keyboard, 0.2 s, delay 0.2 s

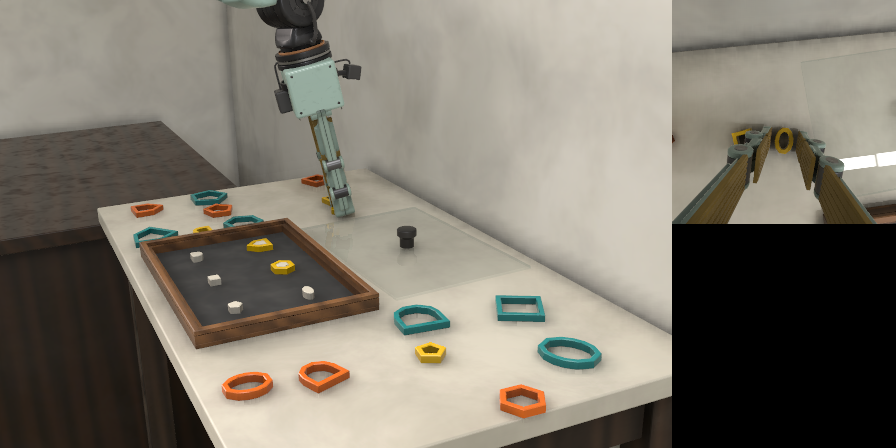R -8 430 1382, 20 98 3, 15 0 -99, 39. Camera 459, -1 33 94, 100 3 0

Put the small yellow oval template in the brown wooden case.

> x23
